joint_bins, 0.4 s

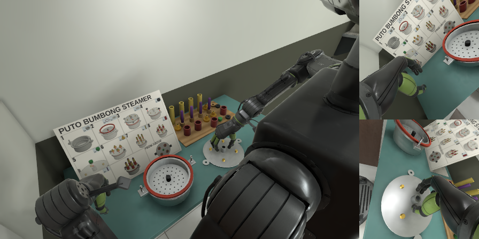R joints 74 62 -114 130 34 -35 38, 330 -142 851, 0 0 -100, 59 81 0, 41, tips 15 19 124, 24 75 125, 6 75 125, -10 40 66, -21 40 59. L joints 6 27 31 126 52 -108 -19, 370 366 971, 0 0 -100, -93 36 0, 36, tips 15 -21 124, 24 -72 125, 7 -72 125, -10 -40 66, -21 -39 60. Torso joints 462. Base. Camera 11 356 1470, 61 -49 -62, -66 -75 -6

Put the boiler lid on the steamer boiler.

125 127 128 126 125 129 129 105 128 128 128 128 127 128 128 127 128 128 128 128 128 128 128 128 128 128 128 128 128 128 95 128 128 128 128 128 128 128 128 128 128 128 128 128 128 128 128 128 128 128
